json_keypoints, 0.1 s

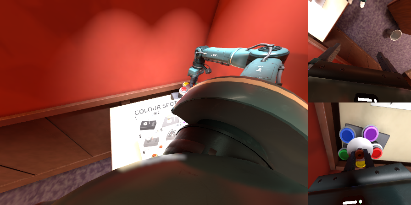R 264 -699 173, -2 0 -100, 22 98 -1, 24. L 435 165 490, 0 0 -100, 0 100 0, 110. Base. Head -50 44. Camera 82 -63 579, 46 -55 -70, -77 -64 0
{"right": {"points": [267.1, -698.9, 292.8, 259.6, -720.7, 173.0, 269.4, -677.5, 172.7]}, "left": {"points": [434.9, 165.2, 609.8, 434.9, 230.2, 489.8, 434.9, 100.2, 489.8]}, "base": [0.0, 0.0, 0.000], "head": [-0.872, 0.772]}

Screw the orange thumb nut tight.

{"right": {"points": [266.0, -697.4, 292.9, 256.9, -727.9, 173.4, 269.5, -670.1, 172.4]}, "left": {"points": [434.5, 165.3, 609.9, 434.5, 230.3, 489.9, 434.5, 100.3, 489.9]}, "base": [0.0, 0.1, 0.000]}
